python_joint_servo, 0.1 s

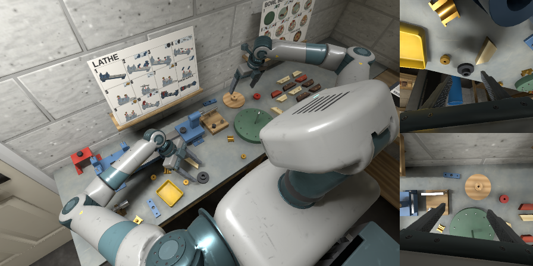R joints 84 68 -85 113 -101 82 -125, 577 -412 202, 21 1 -98, -16 -99 -4, 116. L joints 53 30 -75 109 95 -79 112, 383 -1 60, -49 -42 -77, 65 -76 0, 80. Torso joints 808. Base. Camera 48 221 926, 47 -34 -82, -56 -83 1
right.servo_j([1.466, 1.193, -1.481, 1.977, -1.755, 1.426, -2.183])
right.gripper.move(0.116)
left.servo_j([0.924, 0.517, -1.312, 1.906, 1.656, -1.375, 1.959])
left.gripper.move(0.080)
torso.move(0.808)
base.move(0.000, 0.000, 0.000)

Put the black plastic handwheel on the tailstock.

left.servo_j([0.918, 0.514, -1.317, 1.905, 1.648, -1.370, 1.960])
left.gripper.move(0.082)
